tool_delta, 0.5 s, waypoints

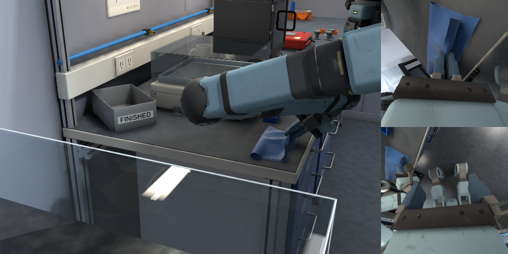R 481 250 1172, 0 100 0, 93 0 36, 94. L 273 468 1053, -65 72 26, 67 70 -26, 7. Camera 499, 0 39 92, 100 0 0

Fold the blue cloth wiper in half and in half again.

R500500500 L500510498489500500499
